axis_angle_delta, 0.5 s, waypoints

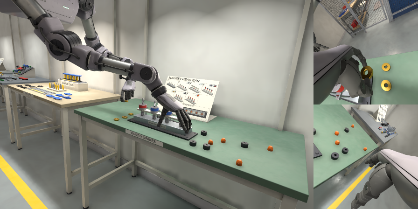R 623 8 983, 0 0 -100, 100 0 0, 96, tips 15 -12 123, 26 105 124, 5 106 125, -16 106 122, -40 102 103. L 240 352 973, 0 0 -100, -18 98 0, 17, tips 14 -23 109, 23 -67 109, 5 -44 65, -12 -42 57, -27 -39 53. Base. Camera 756 -684 1235, -28 93 -23, 95 30 5

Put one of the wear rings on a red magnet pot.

right position: 0.0 0.0 0.0; rotation: 0.47 0.81 0.35 0.1
left position: 11.8 -0.9 5.8; rotation: -0.61 -0.07 -0.79 0.5; gripper: 0.3; thumb: 0.2 -0.8 -0.2; index: -0.1 0.8 -0.3; middle: 0.0 -0.1 -0.2; ring: 0.0 -0.1 -0.1; little: 0.0 0.0 -0.1
base: 0.0 0.0 0.0
